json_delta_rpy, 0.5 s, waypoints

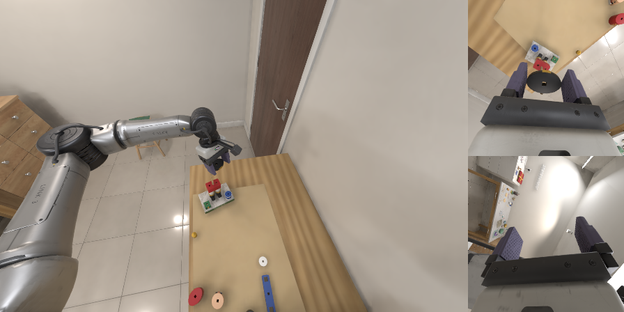R -157 -241 988, -85 49 -20, -41 -35 84, 94. L 507 226 369, -9 -26 -96, -95 30 0, 61. Base. Head 25 51. Camera 229 33 833, 57 27 -78, 43 -90 0

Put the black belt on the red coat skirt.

{"right": {"position": {"x": 0.4, "y": -0.4, "z": 0.3}}, "left": {"position": {"x": 26.8, "y": 63.7, "z": 0.3}, "rotation": {"roll": 0.0, "pitch": -0.3, "yaw": -17.7}, "grip": 0.60}, "base": {"forward": -0.4, "left": -0.2, "turn_left": 0.0}}
